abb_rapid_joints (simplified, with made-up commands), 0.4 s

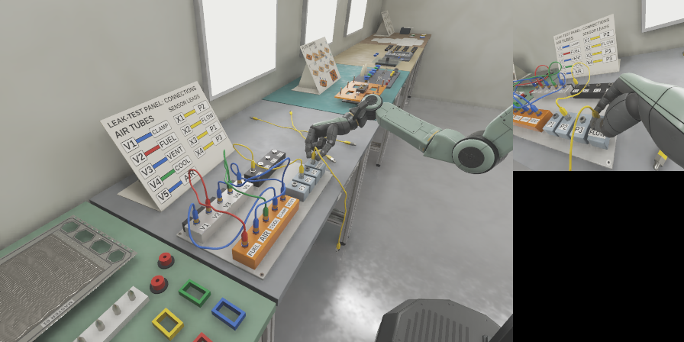R joints 23 18 83 56 -78 -7, 662 -2 926, -1 78 -63, 100 2 0, 4, tips 19 39 148, 22 70 150, 9 54 75, -14 52 67. Torso joints 692. Base. Camera 374 808 1410, 45 -70 -55, -85 -53 -2
MoveAbsJ [22.8,17.7,82.7,56.1,-78.3,-6.6], v10, fine, tool0;
g_MoveTo 3.6;
Set_thumb [18.7,39.4,148.2];
Set_index [21.6,70.1,150.4];
Set_middle [8.5,54.0,75.2];
Set_ring [-14.2,51.8,67.0];
Set_torso [692.4];
Set_base [0.0,0.0,0.0];

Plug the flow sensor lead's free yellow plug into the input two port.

g_MoveTo 12.3;
Set_thumb [19.3,33.9,148.7];
Set_index [20.6,77.4,150.5];
Set_middle [8.0,52.7,84.3];
Set_ring [-13.6,50.2,77.0];
Set_base [0.1,0.0,0.0];
